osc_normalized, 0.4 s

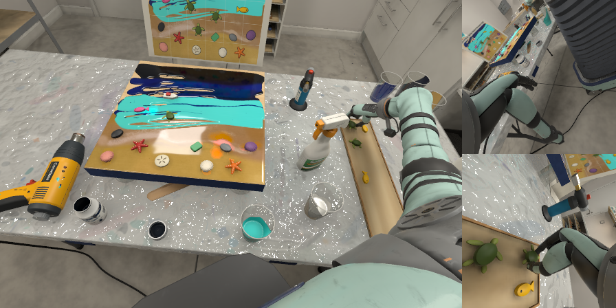R 415 -686 30, 11 -24 -97, 91 43 0, 10, tips 13 24 104, 13 55 105, 6 38 56. L 271 517 101, -7 -3 -100, -41 91 0, 81, tips 13 16 100, 18 -95 101, 3 -95 102. Base. Head -25 50. Camera 117 -33 611, 49 -27 -83, -42 -91 5

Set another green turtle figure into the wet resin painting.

[-0.006, -0.002, 0.086, 0.000, 0.000, 0.000, 1.00, 0.000, 0.000, 0.000, 0.000, 0.000, 0.000, 0.000, 0.000, 0.000, 0.000, 0.000, 0.000, 0.000, 0.000, 0.000, -1.00, 0.000, 0.000, 0.000, 0.000, 0.000, 0.000, 0.000, 0.000, 0.000, 0.000, 0.000, 0.000, 0.000, 0.000]
